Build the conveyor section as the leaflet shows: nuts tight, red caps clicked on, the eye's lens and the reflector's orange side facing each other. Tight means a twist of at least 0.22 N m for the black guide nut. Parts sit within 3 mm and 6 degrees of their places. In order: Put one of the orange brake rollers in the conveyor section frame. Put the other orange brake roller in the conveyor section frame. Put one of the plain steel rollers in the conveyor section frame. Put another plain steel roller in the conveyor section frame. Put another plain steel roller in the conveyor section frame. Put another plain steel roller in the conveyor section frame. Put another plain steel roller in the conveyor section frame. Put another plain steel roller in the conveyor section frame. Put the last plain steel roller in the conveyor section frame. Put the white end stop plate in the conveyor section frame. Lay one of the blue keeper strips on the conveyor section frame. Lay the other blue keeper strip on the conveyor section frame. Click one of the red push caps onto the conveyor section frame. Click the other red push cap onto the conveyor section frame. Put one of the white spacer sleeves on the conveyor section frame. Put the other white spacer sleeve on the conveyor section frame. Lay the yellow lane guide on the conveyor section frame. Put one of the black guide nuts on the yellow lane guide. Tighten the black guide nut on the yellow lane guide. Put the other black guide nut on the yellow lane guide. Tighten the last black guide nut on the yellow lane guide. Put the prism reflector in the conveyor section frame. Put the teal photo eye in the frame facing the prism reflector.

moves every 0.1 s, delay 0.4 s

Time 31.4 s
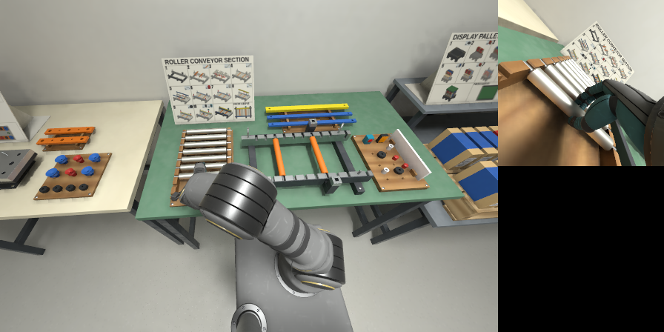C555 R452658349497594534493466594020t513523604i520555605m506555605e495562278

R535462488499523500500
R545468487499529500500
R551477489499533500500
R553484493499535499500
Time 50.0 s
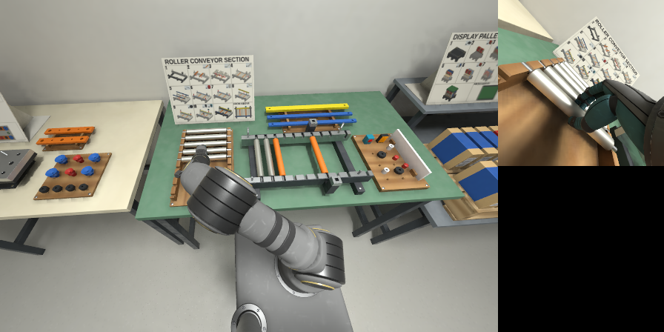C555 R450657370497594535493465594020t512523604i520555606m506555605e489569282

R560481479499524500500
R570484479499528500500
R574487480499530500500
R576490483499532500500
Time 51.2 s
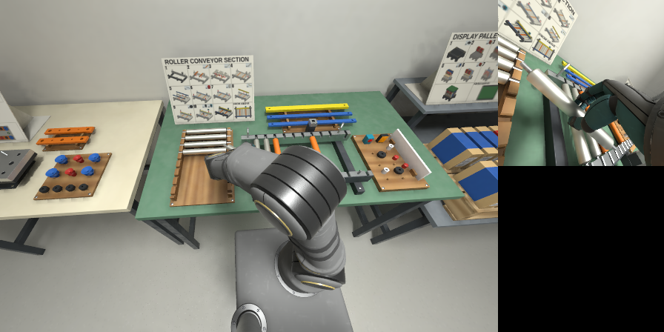C555 R500640358519594527556467576020t512523604i520555606m506555605e513551277

R577502520500533500500
R573505523500531500500
R566508524500528500500
R552512520500521501500
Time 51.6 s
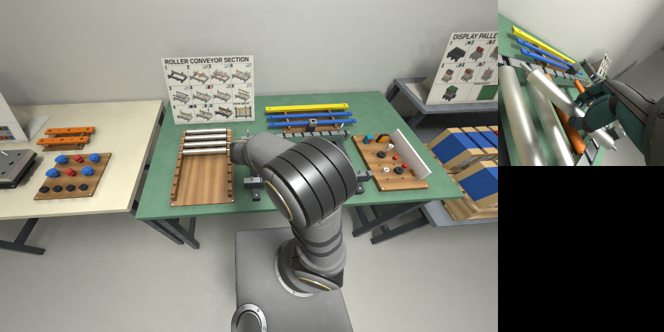C555 R527639359527595517580468550020t512523604i520555606m506555605e516551281

R536514514500514500500
R519511508501507500500
R508506504
hold
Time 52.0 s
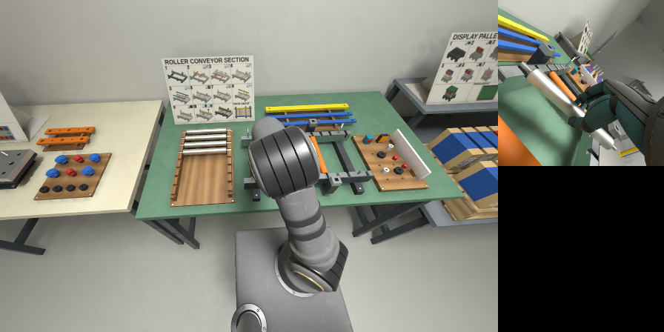C555 R551641365531595506593469518020t512523604i520555606m506555605e510557292

R501500500500500500500
hold
hold
R501506500
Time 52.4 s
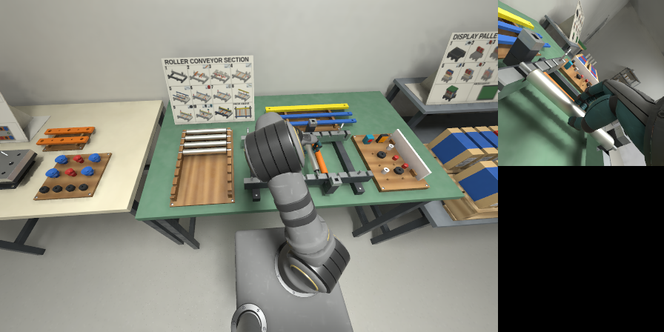C555 R560645369531595502595469506020t512523604i520555606m506555605e509563301

R501512500501501501500
R501517500
R501516500
R500511500
hold
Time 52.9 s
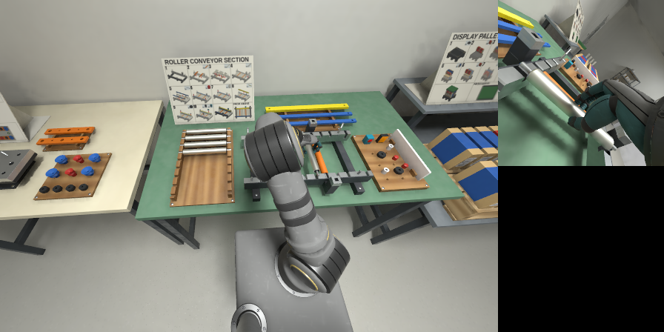C555 R560645369531595502595469506020t512523604i520555606m506555605e509563301

hold
hold
hold
hold
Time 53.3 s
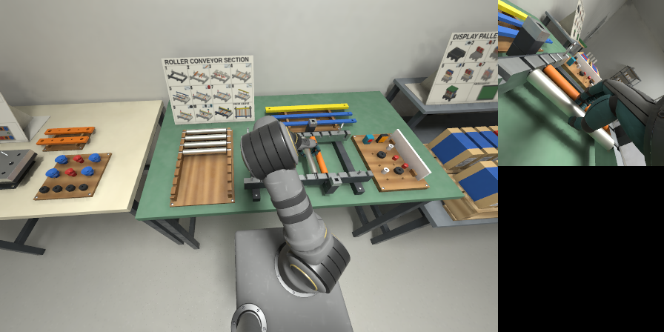C555 R560651369530595503595469505020t512523604i520555606m506555605e508566303

hold
R500500500
hold
hold
Rt501507499i499496499m500497499
Rt500499500i500499500m500499500
Ri500501500m500501500
Rt500498500i500502500m500502500
Rt500498500i500502500m500502500
Rt500498500i500502500m500502500
Rt500499500
Ri500502500
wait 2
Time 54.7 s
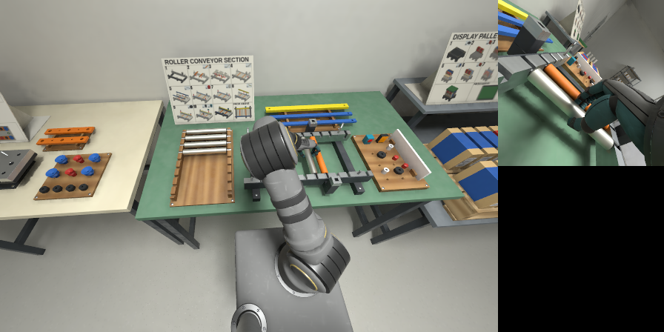C555 R560651369530595503595470505025t512520604i520558606m506558606e507566304

R500495500
R500486500i500500499
R499477500500499500500
R496472501500498500500
R483471502500492500500
R463474504500485499500
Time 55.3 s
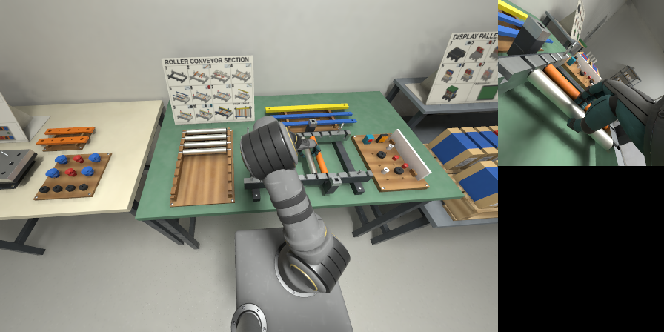C555 R560651369530595503595470505027t512519604i520560606m506559606e507566303

R443480505500476499500
R429487506500471499500
R422493507500468499500
R420498507500467499500
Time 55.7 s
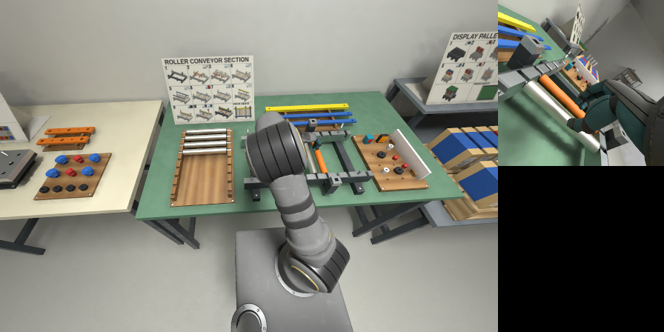C555 R558643369530595504595470508027t512519604i520560605m506559606e509561299

R419502507500466499500
R419505507500466500500
R419507507500466500500
R420508508500466500500
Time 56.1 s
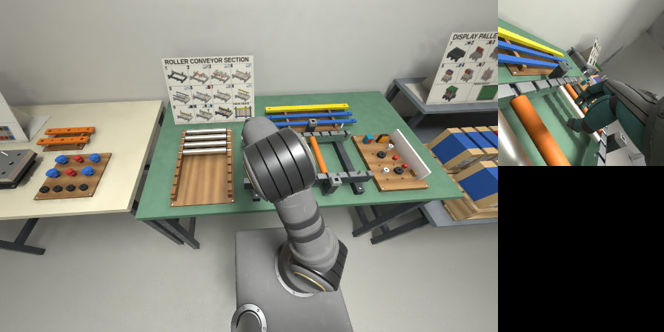C555 R534637372529595514586468539027t512519604i520560605m506559606e509557289

R420509508501466500500
R420510508501466500500
R420512507501467500500
R420513508500467500500
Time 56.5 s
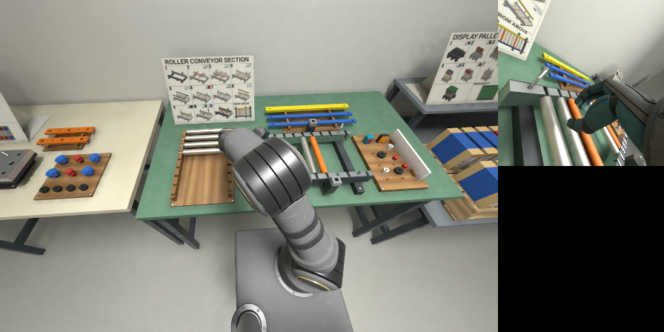C555 R507639374522595524565467569027t512519604i520560605m506559606e506557285

R422515508500467501500
R426516508501468501500
R436517507501472501500
R452517506501479501500
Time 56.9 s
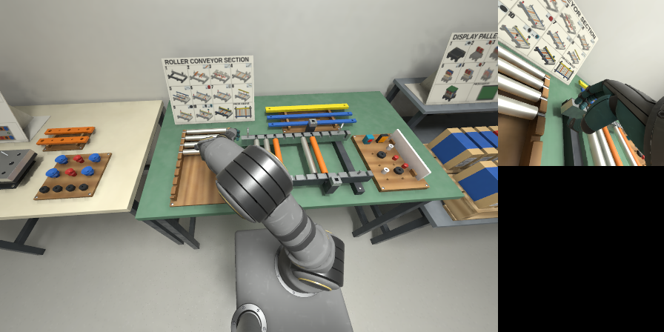C555 R483641377514594531538466586027t512519604i520560605m506559606e500560284

R470513505500486501500
R486508503
hold
hold
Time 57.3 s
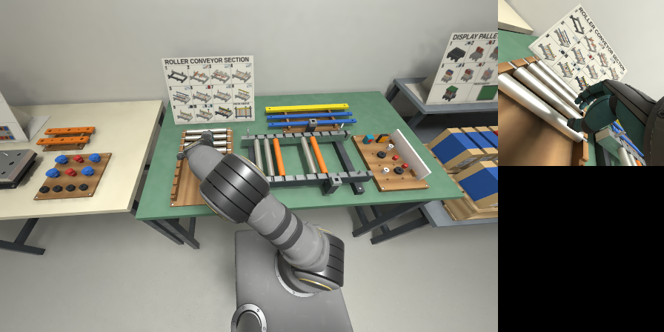C555 R455647379501594534501466594027t512519604i520560605m506559606e493566285

hold
R501499501
hold
R501502501t501498500i500502500m500502499
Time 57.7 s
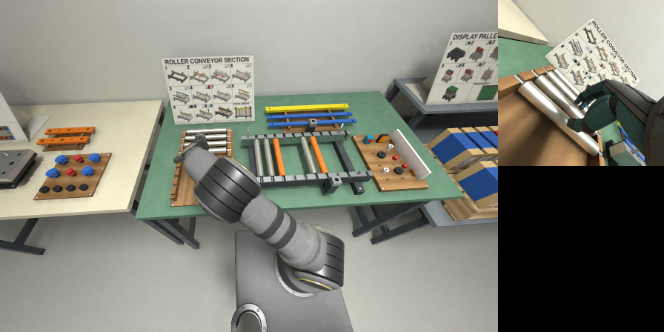C555 R449650380498594534493466594027t512519604i520560605m506559606e490570286

R501508501
R501514501m500502500
R501517501t500499500
R501517501
R502516501
R502512501
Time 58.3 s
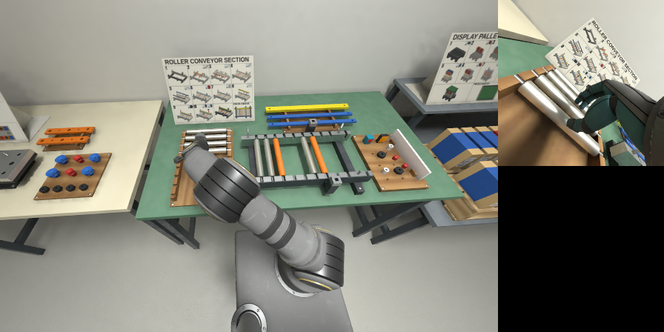C555 R449651380498594534493466594030t513518604i520561605m506560605e489570286

hold
hold
hold
hold
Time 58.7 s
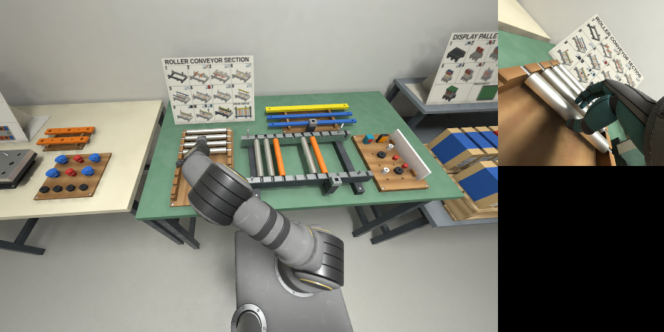C555 R449657381497594534493466594031t513518604i520562605m506561605e486574287

Rt500505500i500496500m500495500
hold
Ri500496500m500495500
Rt500501500i500496500m500494500
Rt500499500i500496500m500494500
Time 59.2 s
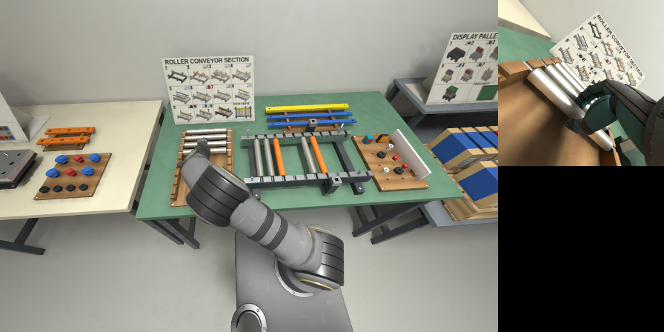C555 R449659381497594534493466594031t513518604i520562605m506561605e485575286

Ri500496500m500499499
Ri500496500
Ri499500500m499499499
R500495500t500506499i499499499m499495499
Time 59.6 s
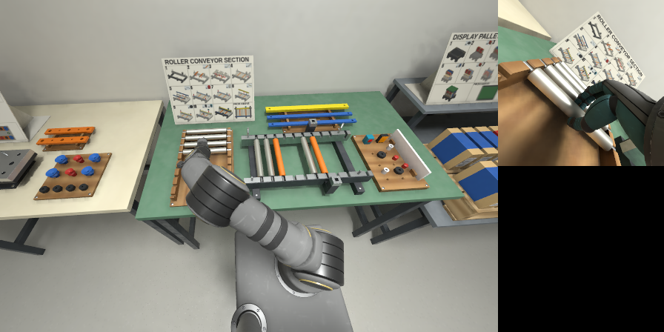C555 R449659381497594534493466594023t513521604i520556605m506556606e485575286

R500487500t501512498i499496499m499493499
R501478500t501515496i499494498m500492497
R503473499501501500500
R512473495500505500500t500506499i500498500m500497500
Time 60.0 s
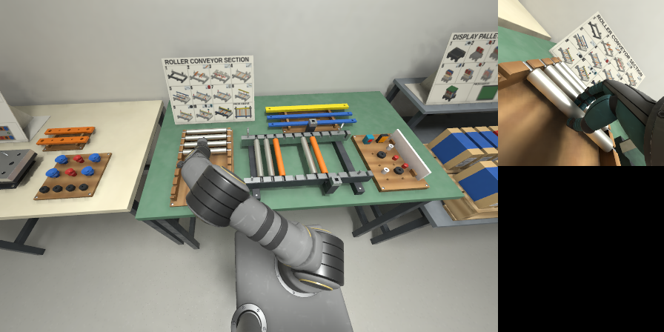C555 R449658381497594534493466594023t513519604i520555605m505555605e485575286

R524475487500510500500t500501500i500499500m500499500
R531480483500513500500t499493503i501503502m500502502
R524488487500510500500t499497503i501499502m500498502
Ri501499501
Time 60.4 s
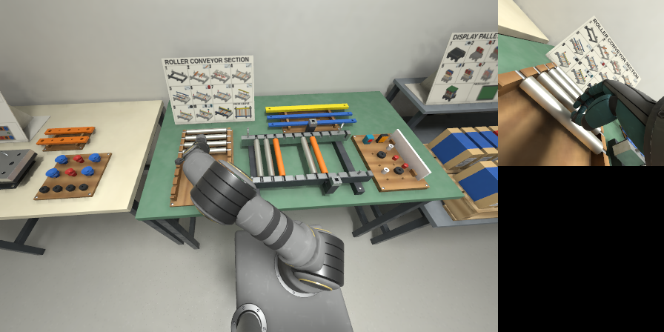C555 R450652380498594534494465594003t514533601i519549603m505547603e488571286

Rt500503501i500495500m500496501
Rt500506500i500494500m500495500
Rt500503500i500497500m500501500
R494501504500497500500t500494500i500507500m500510500
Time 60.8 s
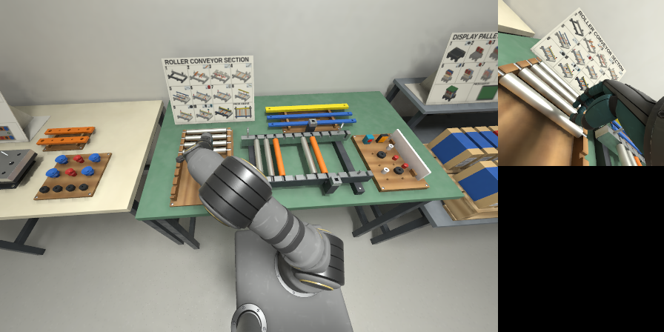C555 R457646376501594535505465594008t513528604i520550606m505547605e493565283

R484502509500493500500t500486499i500514500m500516499
R478507513500490500500t500486500i500514500m500515500
R477513514500490500500i500510500
R483513510499492500500t500495500
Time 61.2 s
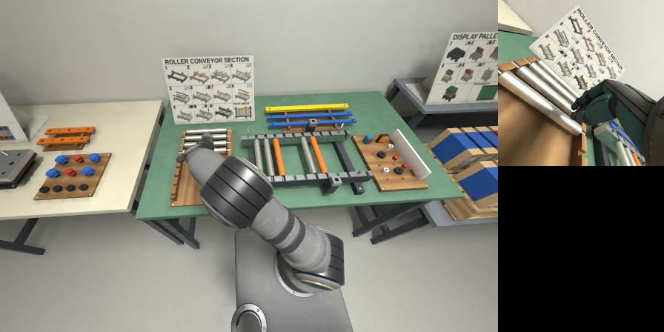C555 R458646376502594534506466594000t513533605i520545606m505544606e494564283

R490509506
hold
hold
hold
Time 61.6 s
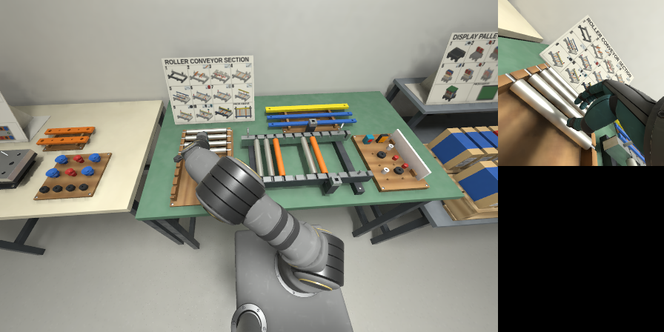C555 R451649379499594534496466594029t513519605i520560606m505560605e491567285

hold
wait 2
R502499501
hold
hold
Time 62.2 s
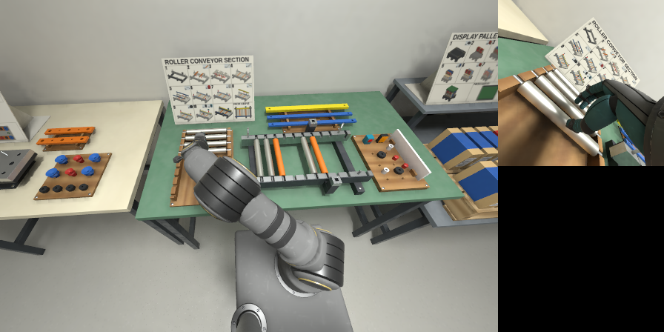C555 R449650380498594534493466594031t513517604i520561606m505561605e490570287

hold
R501505500501500501500
R500511500
R500516499
R500518500
R501516500
R502515500
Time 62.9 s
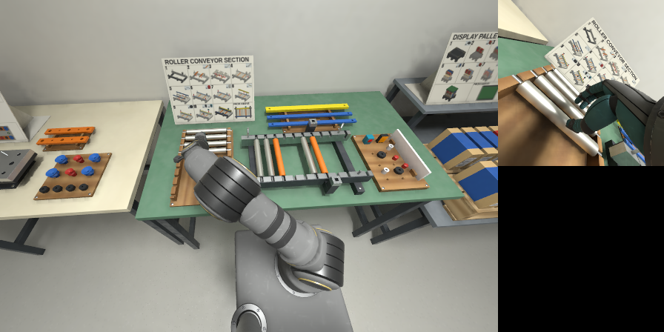C555 R449650381498594534493466594031t513517604i520561606m505561605e490570287

R501510500
hold
hold
hold
